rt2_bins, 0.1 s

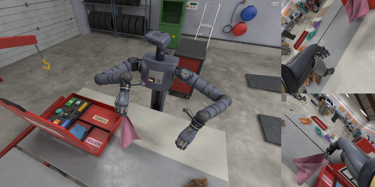R 582 -44 363, 25 6 -97, 93 24 26, 0, tips 15 44 122, 21 54 124, 4 54 125, -12 51 121, -28 54 109. L 519 316 183, 1 0 -100, -87 50 -1, 50, tips 15 -15 125, 21 -79 126, 4 -79 126, -13 -80 122, -28 -82 110. Base. Camera 1011 228 982, -69 -28 -67, -38 92 1

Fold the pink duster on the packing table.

0 128 128 128 128 128 128 255 128 128 128 128 128 128 128 128 128 128 128 128 128 128 128 128 128 128 128 128 128 122 128 128 128 128 128 128 128 128 128 128 128 128 128 128 128 128 128 128
